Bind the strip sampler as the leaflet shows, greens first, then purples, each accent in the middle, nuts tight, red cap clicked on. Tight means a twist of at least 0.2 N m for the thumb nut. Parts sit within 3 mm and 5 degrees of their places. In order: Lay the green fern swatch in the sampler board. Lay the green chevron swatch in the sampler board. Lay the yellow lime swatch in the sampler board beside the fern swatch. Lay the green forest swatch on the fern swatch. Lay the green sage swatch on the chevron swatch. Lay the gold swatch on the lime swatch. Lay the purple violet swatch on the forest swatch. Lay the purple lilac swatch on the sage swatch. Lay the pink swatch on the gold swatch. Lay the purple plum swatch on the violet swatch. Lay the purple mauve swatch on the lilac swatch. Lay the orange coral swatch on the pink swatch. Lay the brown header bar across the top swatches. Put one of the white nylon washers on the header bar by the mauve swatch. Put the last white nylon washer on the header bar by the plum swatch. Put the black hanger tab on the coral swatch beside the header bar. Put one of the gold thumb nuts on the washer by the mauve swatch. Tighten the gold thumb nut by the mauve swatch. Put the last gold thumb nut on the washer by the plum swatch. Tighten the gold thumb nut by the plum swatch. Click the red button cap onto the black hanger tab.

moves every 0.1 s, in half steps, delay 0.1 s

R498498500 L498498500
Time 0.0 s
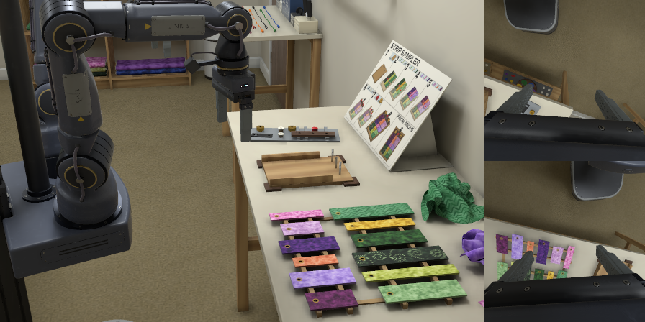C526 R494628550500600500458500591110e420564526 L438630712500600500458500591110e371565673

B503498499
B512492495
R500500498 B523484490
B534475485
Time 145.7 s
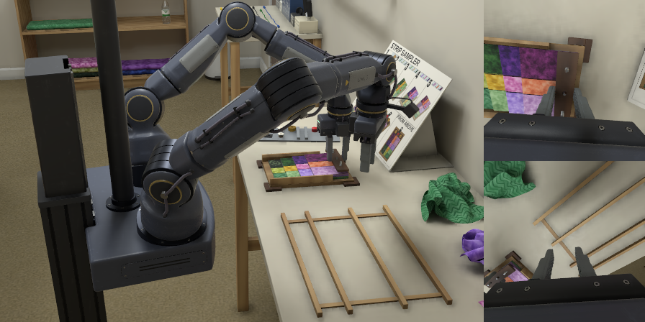C526 R570658563500600500458500409037e519590504 L565688634500600500599500511032e497594651

hold
hold
hold
hold
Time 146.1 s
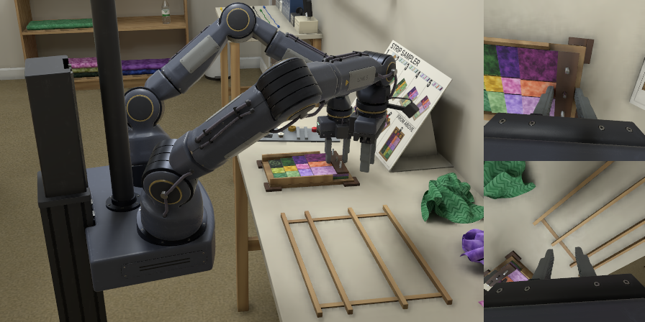C526 R570658563500600500458500409037e519590504 L565688634500600500599500511037e497594651

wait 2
L498484500
L498466502
L495442507
L486434519500500500492
L467450554500498500500
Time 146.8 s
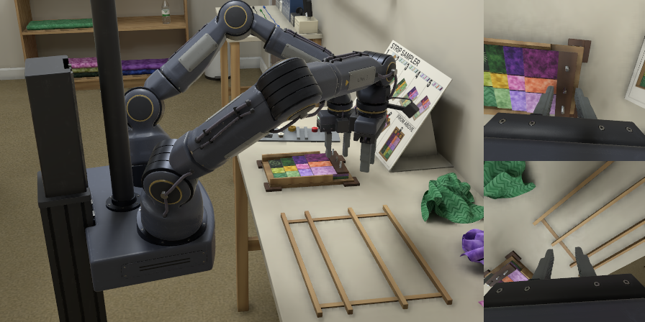C526 R570658563500600500458500409037e519590504 L564680635500600500599500511037e493589652

L448476588500496500500
L436498609500496500500
L433506611500496500500
L431510615500494500500
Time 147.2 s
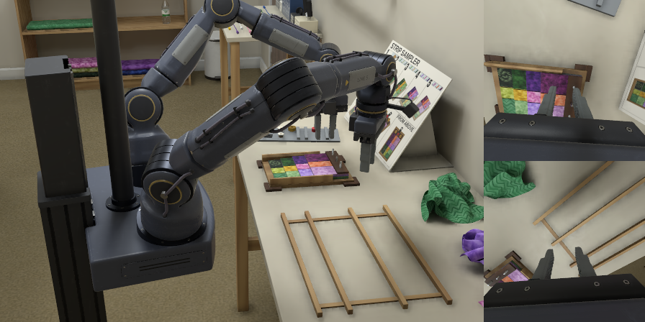C526 R570658563500600500458500409037e519590504 L554676652500600500599500513029e482584662

L431510613
L432510609500496500500
L434508607500496500500
L438508601500494500500
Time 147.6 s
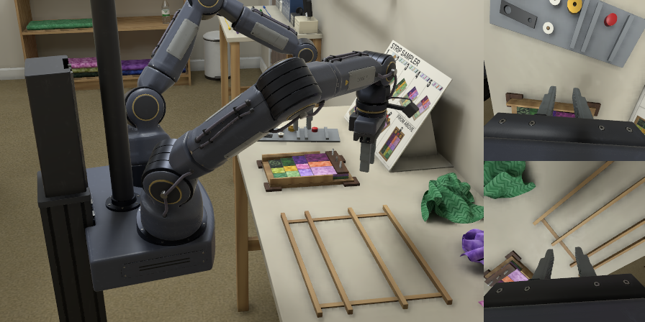C526 R570658563500600500458500409037e519590504 L541679675500600500599500516029e471581671

L446510588
L460520566502498502500
L472530545502498502500
L484532524
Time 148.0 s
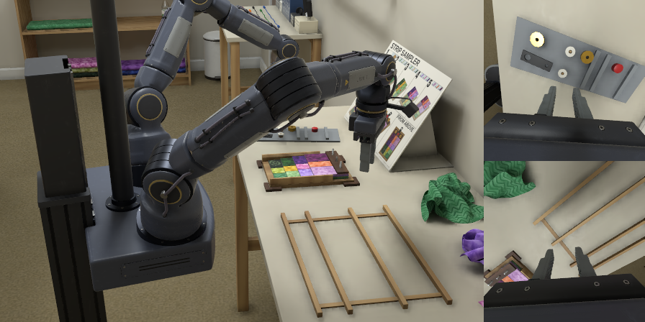C526 R570658563500600500458500409037e519590504 L531683693500600500598500519029e467582676

L491526509
hold
L498504500
hold
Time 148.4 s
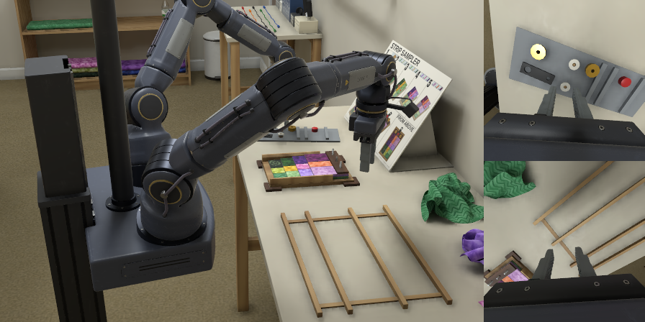C526 R570658563500600500458500409037e519590504 L530687694500600500598500519029e467583677

hold
L500512498
L502524498
L500530498
L498524500500500500486
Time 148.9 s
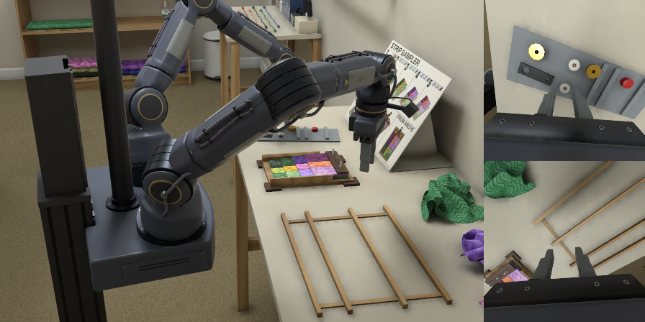C526 R570658563500600500458500409037e519590504 L530691694500600500598500519029e469585678

L498514500
hold
hold
hold
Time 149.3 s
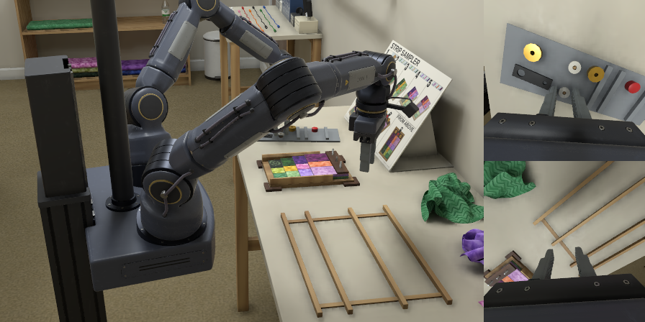C526 R570658563500600500458500409037e519590504 L530693694500600500598500519019e470586678

L498498498
L498496498500500498495
L498482498
L498464498
L503440492
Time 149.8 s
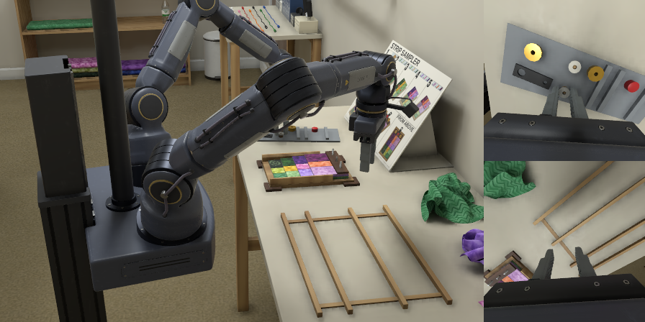C526 R570658563500600500458500409037e519590504 L530689694500600500598500519019e468584678

L510428479
L529442443
L545468407
L557490384
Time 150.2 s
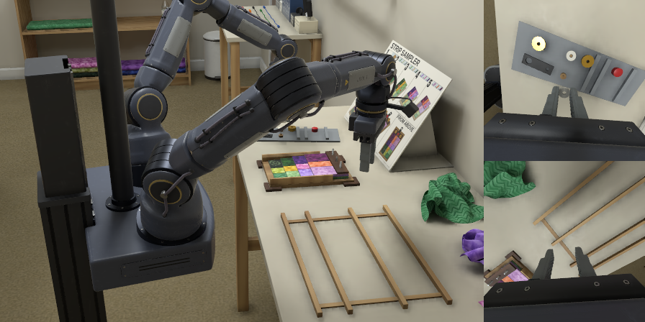C526 R570658563500600500458500409037e519590504 L536678683501600500598499519019e468580673

L560498377
L562502375
L564502373
L562502377
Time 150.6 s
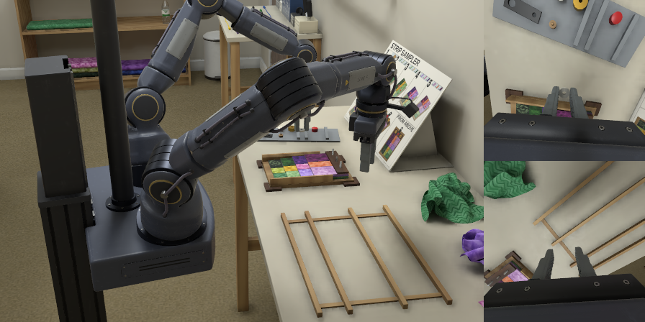C526 R570658563500600500458500409037e519590504 L547679661500600500598500519019e480582663

L560502377
L555504386
L550504397
L542502415
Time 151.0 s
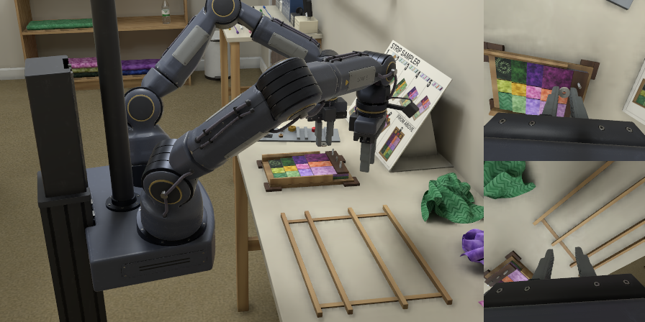C526 R570658563500600500458500409037e519590504 L559680637500600501598500519019e491588652

L532500433
L522506454
L511510473
L505508487
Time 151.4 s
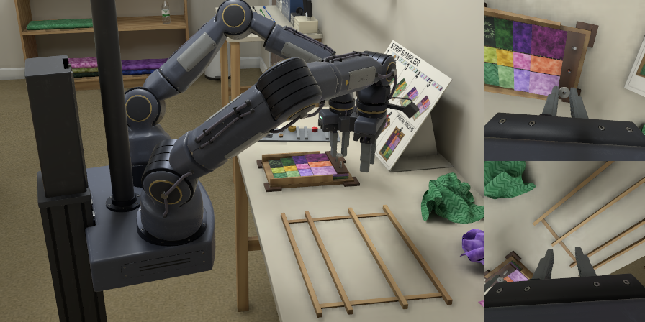C526 R570658563500600500458500409037e519590504 L566681624500600500598500519019e497591645

hold
hold
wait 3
L498498504
hold
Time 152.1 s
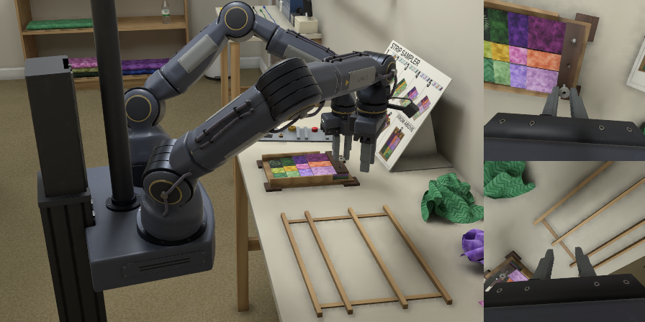C526 R570658563500600500458500409037e519590504 L566681623500600500598500519019e497592645

hold
hold
L498502500
L496506500
L496510500
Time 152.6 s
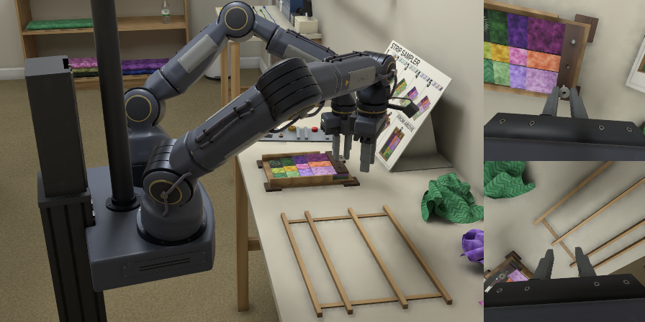C526 R570658563500600500458500409037e519590504 L566682623500600500598500519019e497592645

L498512502
L498518500
L498520500
L498518500
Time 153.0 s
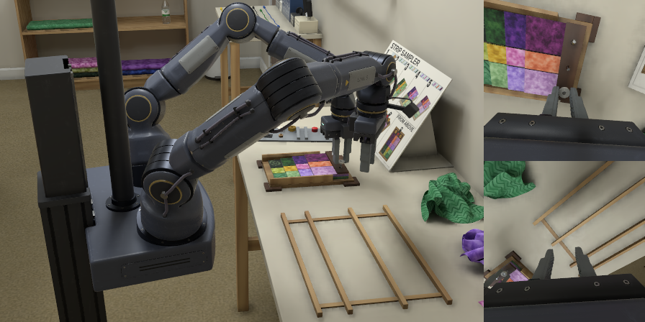C526 R570658563500600500458500409037e519590504 L566686623500600500598500519019e498593645

L498512502500500500514
L498508500500500500507
hold
hold
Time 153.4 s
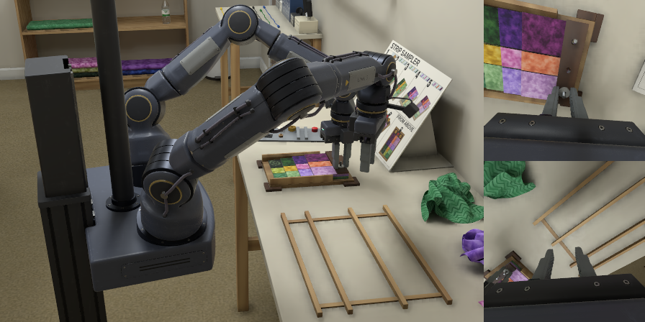C526 R570658563500600500458500409037e519590504 L566688624500600500598500519019e499594645

hold
hold
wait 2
L496482500
L496464502
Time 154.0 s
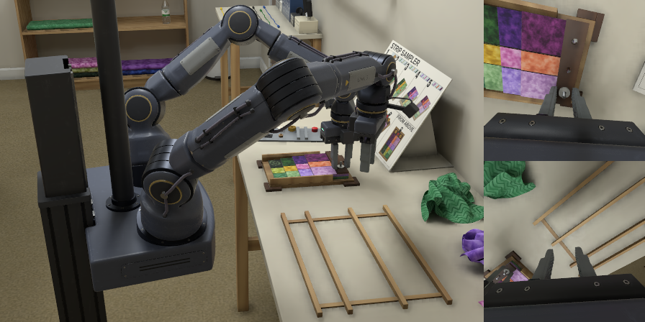C526 R570658563500600500458500409037e519590504 L566687624500600500598500519026e499594645

L491442515500496500500
L483434534500492500504
L469452569500482500500e461464530
L454482603500472500500e454466545
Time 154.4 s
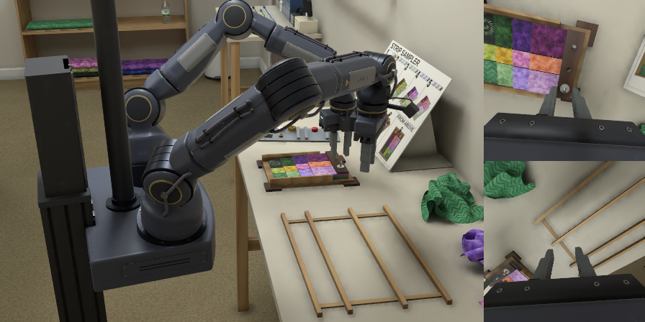C526 R570658563500600500458500409037e519590504 L564676628500600500597499523026e492587649

L446504622498466500500e453474553
L444506628500466500500
L444506624500466500500
L444506624500466500500
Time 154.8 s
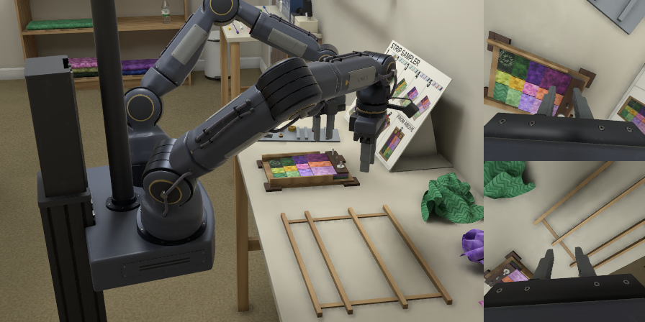C526 R570658563500600500458500409037e519590504 L554677653500600500589500545030e482582659

L444508622500466500500
L444508624500466502500
L442508626500466502500
L446508620500468500500
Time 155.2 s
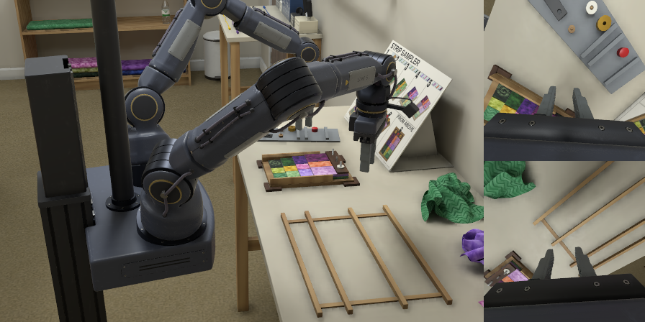C526 R570658563500600500458500409037e519590504 L541679681500600500574500567030e474581668

L449506614500468500500
L454506603500472500500
L464518580502478500500
L473530557502484500500
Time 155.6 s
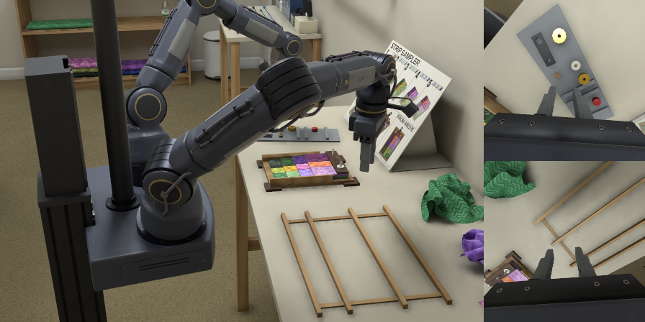C526 R570658563500600500458500409037e519590504 L532681702500600500559500581030e470583675

L487532527
L493526513500496500500
L496514500
hold
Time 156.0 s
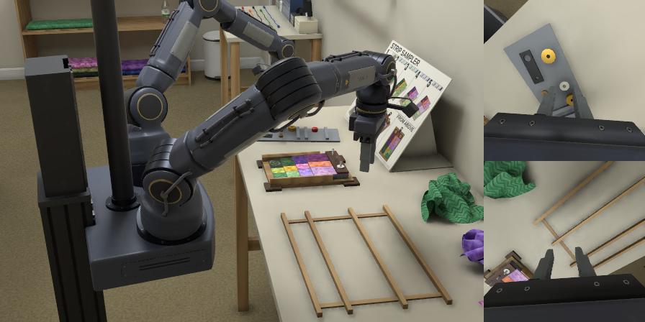C526 R570658563500600500458500409037e519590504 L531686706500600500556500583030e471585677

L498498498
hold
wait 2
L500498498
L500498496
